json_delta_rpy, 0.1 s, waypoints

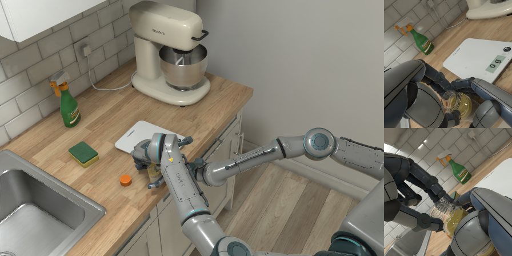R 670 329 58, 22 97 -9, 97 -21 8, 86, tips 15 -3 122, 21 99 120, 3 96 123, -13 97 120, -28 103 97. L 660 304 97, 10 -10 -99, -99 3 -10, 26, tips 14 -24 122, 25 -66 123, 6 -64 123, -8 -29 66, -17 -31 57. Camera -21 738 945, 56 -50 -66, -66 -75 0

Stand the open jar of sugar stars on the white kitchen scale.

{"right": {"position": {"x": -11.1, "y": -30.3, "z": 18.0}, "rotation": {"roll": 0.1, "pitch": 0.0, "yaw": 0.2}, "grip": 0.93, "thumb": {"thumb_x": 0.0, "thumb_y": -0.7, "thumb_z": -0.1}, "index": {"index_x": 0.0, "index_y": -0.5, "index_z": 0.1}, "middle": {"middle_x": 1.0, "middle_y": 3.3, "middle_z": -0.2}, "ring": {"ring_x": 0.2, "ring_y": 2.5, "ring_z": -0.6}, "little": {"little_x": 0.0, "little_y": -3.0, "little_z": 2.0}}, "left": {"position": {"x": -1.0, "y": -0.3, "z": 0.7}, "rotation": {"roll": 0.3, "pitch": -0.1, "yaw": -0.2}, "grip": 0.11, "thumb": {"thumb_x": 4.0, "thumb_y": -28.0, "thumb_z": -11.0}, "index": {"index_x": -3.0, "index_y": 15.0, "index_z": -4.0}, "middle": {"middle_x": 0.0, "middle_y": 12.0, "middle_z": -5.0}, "ring": {"ring_x": -0.3, "ring_y": 0.0, "ring_z": -1.5}, "little": {"little_x": 0.0, "little_y": 0.2, "little_z": 0.9}}}
